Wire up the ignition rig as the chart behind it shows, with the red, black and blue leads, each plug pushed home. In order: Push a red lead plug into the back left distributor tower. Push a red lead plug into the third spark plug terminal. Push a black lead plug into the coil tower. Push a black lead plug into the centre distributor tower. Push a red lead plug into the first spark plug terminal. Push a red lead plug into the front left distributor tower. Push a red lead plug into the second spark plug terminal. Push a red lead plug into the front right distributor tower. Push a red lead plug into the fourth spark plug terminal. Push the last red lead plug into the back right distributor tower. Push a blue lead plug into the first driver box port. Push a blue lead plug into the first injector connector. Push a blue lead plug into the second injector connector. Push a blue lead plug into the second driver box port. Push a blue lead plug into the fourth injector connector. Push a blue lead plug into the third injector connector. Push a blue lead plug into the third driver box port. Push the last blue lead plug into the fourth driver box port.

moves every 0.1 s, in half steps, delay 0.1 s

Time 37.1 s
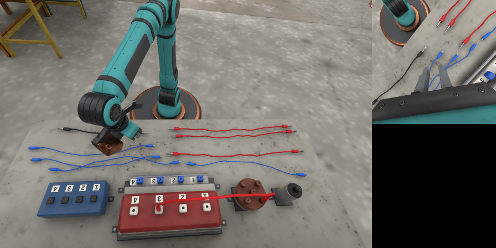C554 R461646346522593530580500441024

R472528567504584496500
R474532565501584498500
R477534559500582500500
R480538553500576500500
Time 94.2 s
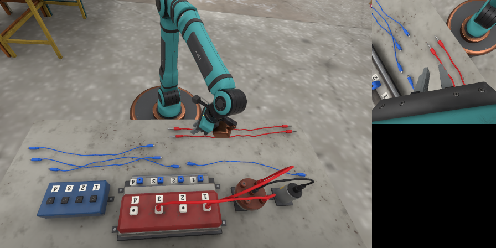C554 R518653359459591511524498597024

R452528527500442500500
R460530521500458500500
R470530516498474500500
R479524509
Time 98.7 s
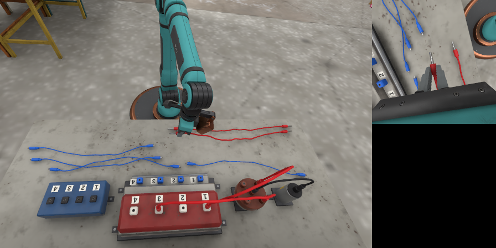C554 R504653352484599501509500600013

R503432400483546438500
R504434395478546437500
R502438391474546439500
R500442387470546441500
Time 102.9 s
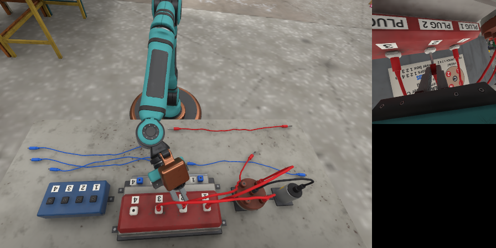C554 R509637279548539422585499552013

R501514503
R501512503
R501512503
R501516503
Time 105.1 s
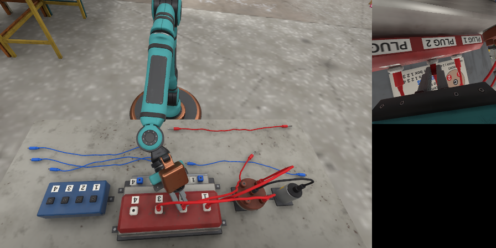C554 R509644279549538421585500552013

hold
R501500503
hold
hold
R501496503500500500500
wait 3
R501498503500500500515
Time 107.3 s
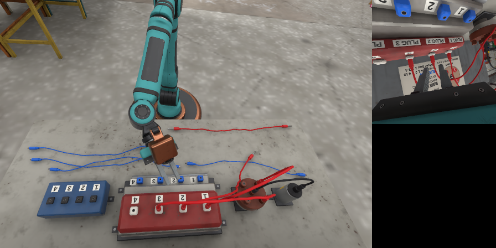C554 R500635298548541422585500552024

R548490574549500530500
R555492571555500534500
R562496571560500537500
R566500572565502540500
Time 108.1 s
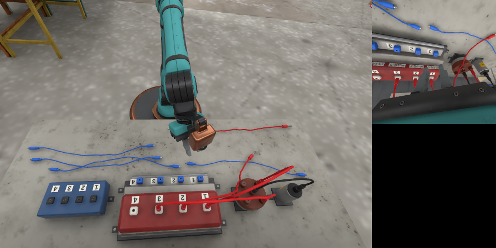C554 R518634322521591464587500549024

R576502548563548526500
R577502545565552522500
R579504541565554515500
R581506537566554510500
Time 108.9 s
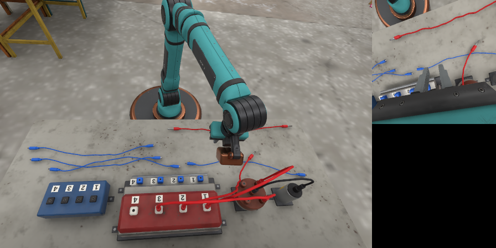C554 R543636335501596529600501495024

R616526522517576493500
R619532516507578496500
R614540510503574497500
R603548505501568497500
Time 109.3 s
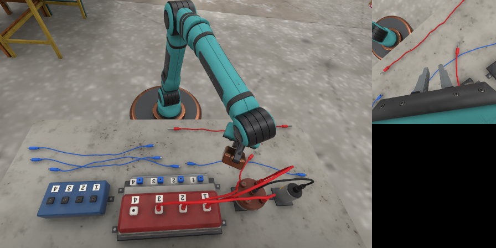C554 R561640339517591538590502456024

R583554504500554496500
R562554505498540497500
R539546505
R524534504499512499500
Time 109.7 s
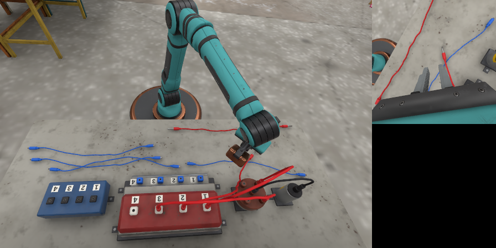C554 R575649339528591530571502429024

R511520502
hold
hold
hold
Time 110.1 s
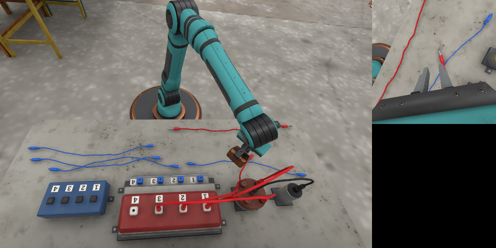C554 R578653340530591529567501426024

hold
hold
R499498501
R497498500
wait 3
R508512500
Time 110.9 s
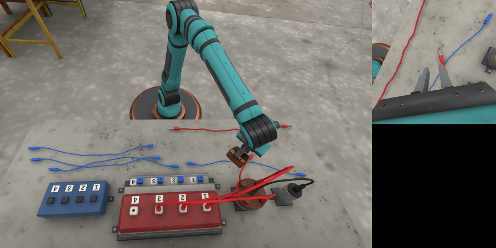C554 R578654340531591528567501426024

R518530498499498501500
R530556497496496504500
R538572497493492505500
R538580500492492506500
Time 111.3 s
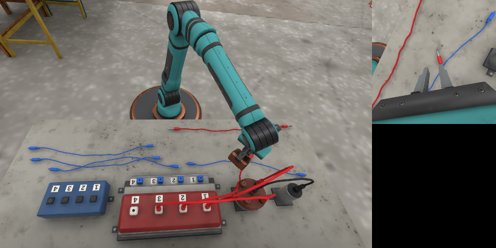C554 R581659339529592528568501426024

R534580502493492504500
R524568504494494503500
R517556506
R510540504
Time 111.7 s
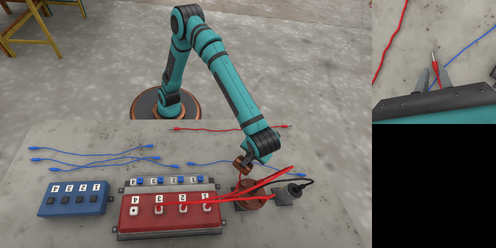C554 R587672339526593526571500430024

R504526504
hold
hold
hold
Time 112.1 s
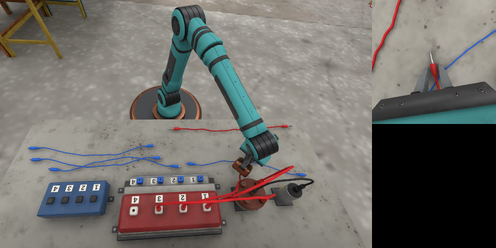C554 R588677339525593526571500430024

hold
R499498501500500500476
hold
hold
hold
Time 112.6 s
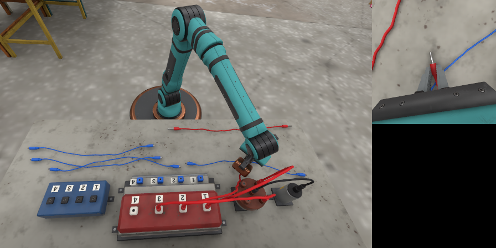C554 R588677340525593526571500430014

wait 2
R499478501
R497458500499500501500
R496428496491498508500
R493410490481496518500
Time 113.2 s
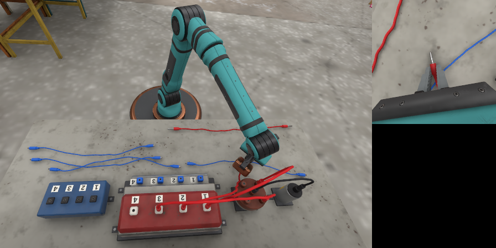C554 R587674339525593526571500430014

R490400484466492534500
R486400477450490546500
R480402470441488554500
R473406459435488557500
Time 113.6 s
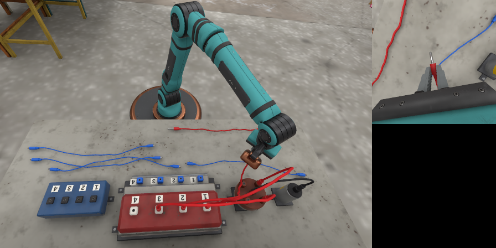C554 R586660337510599512573500432014

R468412446433488557500
R462420438430486557500
R457428429428486555500
R451438424427486553500
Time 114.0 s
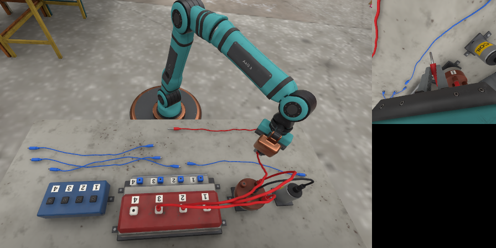C554 R581646329480595476578501437014

R448452419426486552500
R445464416428486551500
R449478419432488546500
R451488422440488539500
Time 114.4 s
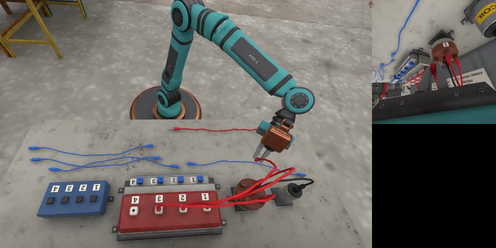C554 R573638317459569441582500443014

R455498429456492527500
R461506440473494517500
R469508455
R479506471
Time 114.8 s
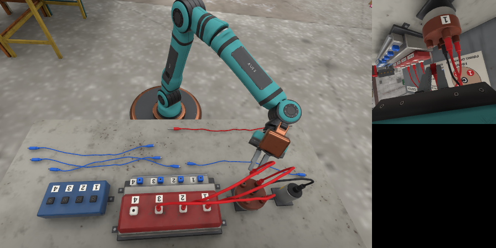C554 R566637305452543423585500447014

R488502484
hold
hold
hold
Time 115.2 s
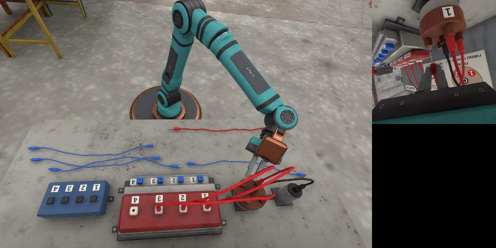C554 R564638301452540422585501448014

hold
R497500502
R498504504
R498506504501500497500
R498508501
R498510501
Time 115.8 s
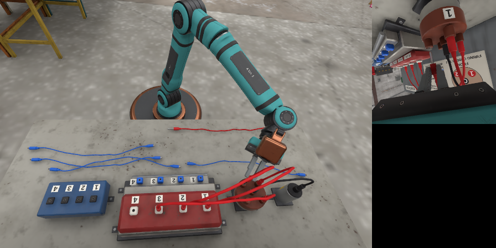C554 R564639301452541422585500448014

R498512501502500499500
R498514501
R497514502
R497512502
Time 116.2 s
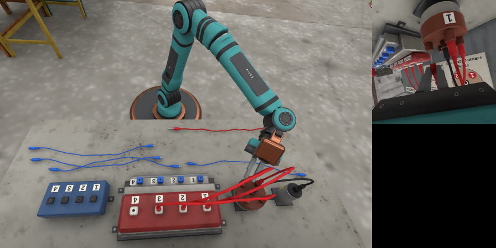C554 R564641301452542423585500448014

R497512502
R498512501
R497512499
R498512501
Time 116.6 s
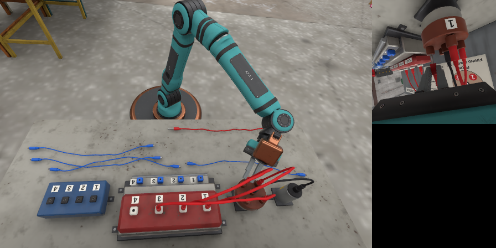C554 R563643301452542423585500448014

R498514501
R498516501
R498516501
R498516501
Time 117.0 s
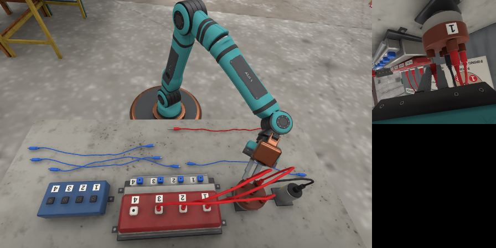C554 R564645301452542422585500448014

R498518501
R498522501
R498522501
R498522501
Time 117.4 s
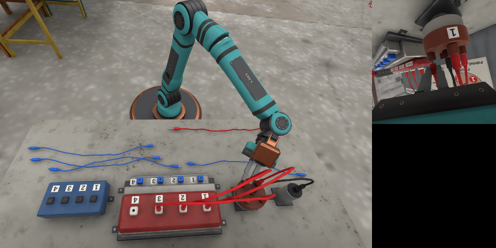C554 R564647301452541422585500448014

R498522501
hold
R498498501500500500500
R498498501502500499500
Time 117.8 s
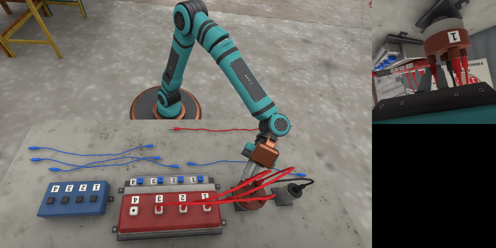C554 R564649301452540422585500448014

hold
R498498501502500499500
hold
hold
R499498503502500499500
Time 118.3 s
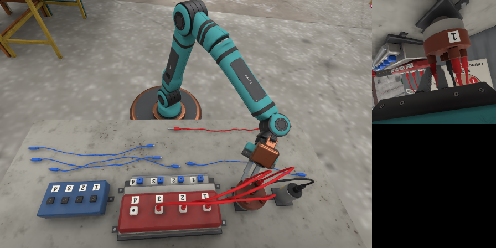C554 R564649301452541422585500448014

hold
R499500503
R498502501
hold
hold
R498498501500500500500
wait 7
R498498501500500500514
R498498501500500500510
hold
hold
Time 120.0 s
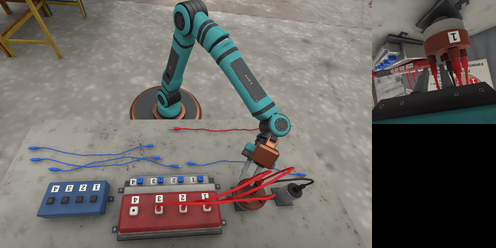C554 R564649301452541422585500448024

R500494504
R508492516
R518484533502500499500
R532470560
R541456583
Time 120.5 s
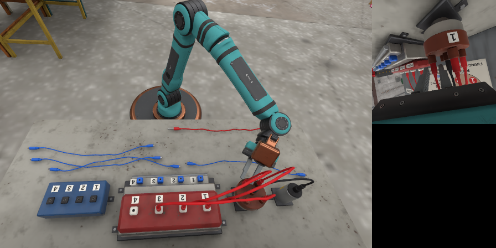C554 R565648303452541422585500448024

R540446607503496498500
R525448621507488496500
R491466616518470491500
R456486602531454486500
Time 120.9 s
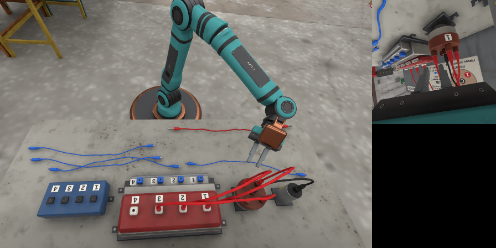C554 R571641318454543422586500450024

R433502583542440485500
R429508571548434485500
R435510561547434488500
R440508556545438491500
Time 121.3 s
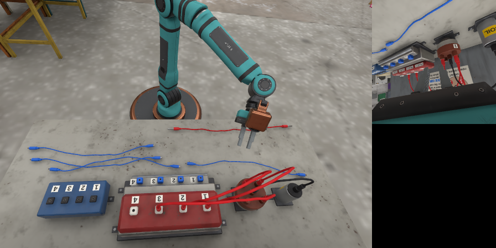C554 R563640333480561423597502476024

R443506551542440496500
R441508550542440501500
R439508549542438505500
R437510550545434509500
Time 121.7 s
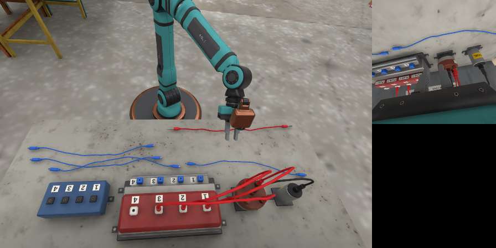C554 R554642341505579438599501510024

R435512553546430513500
R432514556546428519500
R431516557544428524500
R430516556543428531500
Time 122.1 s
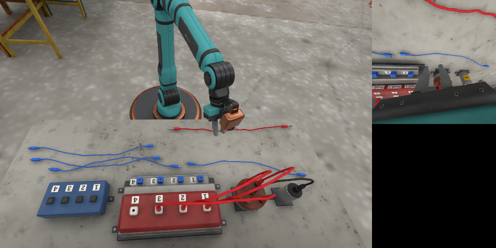C554 R543644349518592464589500546024

R428518556539428535500
R428520555537428540500
R424520554534428542500
R422520554528428547500
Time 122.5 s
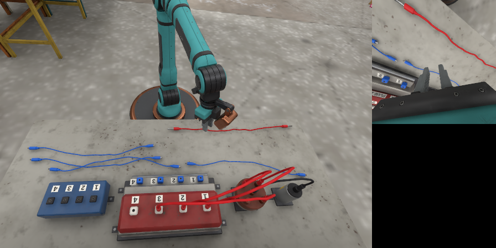C554 R532648358510599491564501577024

R422522552523428549500
R421524551518428551500
R424528548514430550500
R428532546508436548500
